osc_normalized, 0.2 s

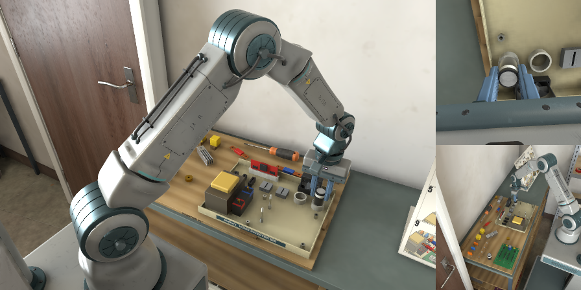R 541 -242 66, -2 -1 -100, -7 100 0, 26. Base. Camera -158 -390 702, 67 47 -57, 56 -83 -2

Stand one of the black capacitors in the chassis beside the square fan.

[0.000, 0.000, -0.022, 0.000, 0.000, 0.000, 1.00, 0.000, 0.000, 0.000]
